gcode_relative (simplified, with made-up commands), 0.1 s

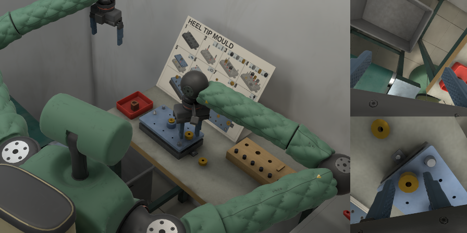R 550 -39 74, -1 0 -100, -75 66 1, 45. L 719 439 183, 1 0 -100, 0 -100 0, 110. Camera -594 -631 1283, 65 37 -66, 54 -84 6

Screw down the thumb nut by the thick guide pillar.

T1 G91 G1 X0.2 Y-0.9 Z-0.3 A-0.2 B0.0 C6.6 S45.2
